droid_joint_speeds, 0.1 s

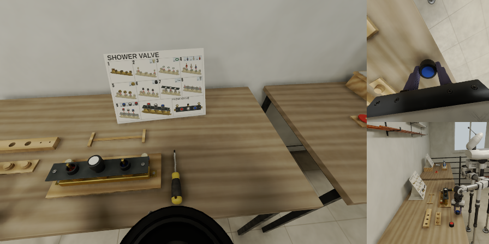R joints -116 91 88 86 89 92 138, 409 547 39, 0 0 -100, -95 31 0, 39. Torso joints 578. Base. Head -6 47. Camera 249 -8 549, 68 -7 -73, -10 -100 0

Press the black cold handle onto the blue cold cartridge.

[-0.05, 0.18, -0.17, 0.24, -0.19, 0.16, -0.22, 1.00, 0.000, 0.000, 0.000, 0.00, 0.00, 0.00]
